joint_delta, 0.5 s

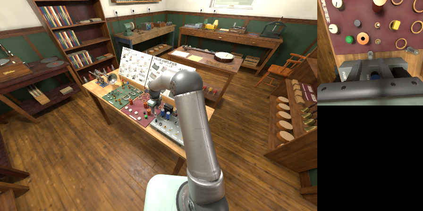R joints -19 40 6 90 -5 50 -31, 565 227 98, 0 0 -100, 85 -53 0, 40. Torso joints 505. Head 5 46. Camera 13 157 718, 70 6 -72, 8 -100 0

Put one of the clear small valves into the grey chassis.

R499533497512495453504500 E499500
